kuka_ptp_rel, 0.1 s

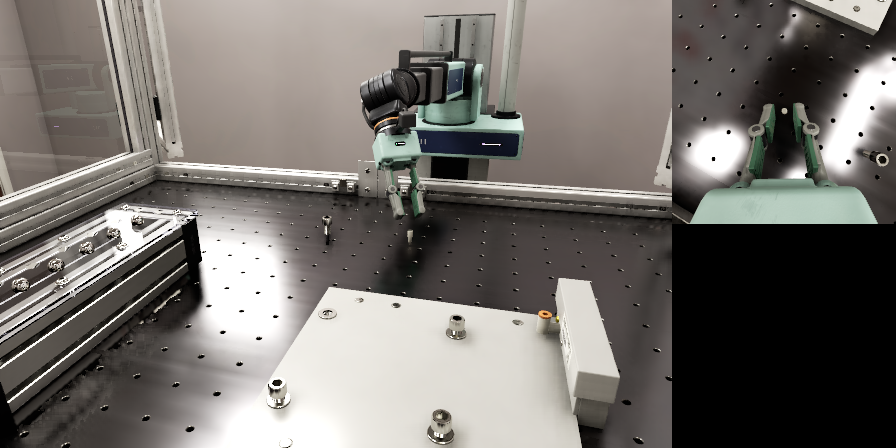R joints 5 94 120 83 25 -61 140, 838 10 57, 57 31 -76, 49 -87 0, 24. Torso joints 548. Base. Camera 1622 137 356, -88 -29 -38, -30 95 -3

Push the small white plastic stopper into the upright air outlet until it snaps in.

PTP_REL {A1 -0.06, A2 -0.48, A3 0.5, A4 0.5, A5 0.09, A6 0.46, A7 -0.17}
